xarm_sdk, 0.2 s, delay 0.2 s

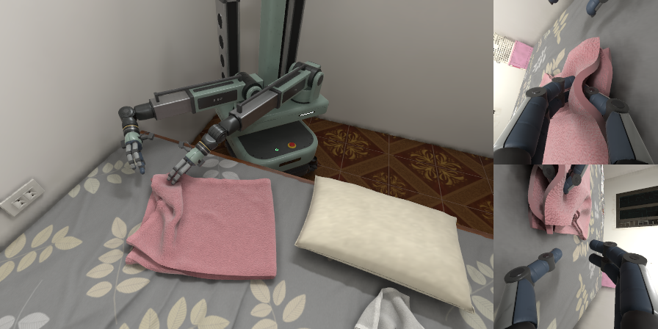R 329 -733 85, 94 -2 -35, 34 -11 93, 40, tips 0 -29 146, 12 28 147, -12 27 147. L 402 -626 49, 30 -86 -42, -57 19 -80, 0, tips 0 10 147, 12 -6 147, -12 -6 148. Camera 1068 -612 775, -63 28 -73, 39 92 1
right.set_servo_cartesian([328.9, -733.0, 84.8, 110.4, -5.6, 86.7])
right.set_gripper_position(266)
right.move_thumb(0.0, -29.0, 145.6)
right.move_index(11.5, 27.9, 146.6)
right.move_middle(-11.5, 27.4, 147.0)
left.set_servo_cartesian([402.4, -626.3, 49.2, -117.4, -25.4, -148.1])
left.set_gripper_position(0)
left.move_thumb(0.0, 9.5, 146.5)
left.move_index(11.5, -6.3, 147.4)
left.move_middle(-11.5, -6.4, 147.5)

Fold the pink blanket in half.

right.set_servo_cartesian([325.5, -735.1, 85.6, 110.4, -5.6, 86.8])
right.move_thumb(0.0, -28.6, 145.6)
right.move_index(11.5, 27.9, 146.5)
right.move_middle(-11.5, 27.1, 146.9)
left.set_servo_cartesian([403.4, -626.3, 49.0, -118.2, -25.2, -147.7])
left.move_thumb(0.0, -2.5, 138.5)
left.move_index(11.5, -0.3, 142.4)
left.move_middle(-11.5, 0.6, 142.5)
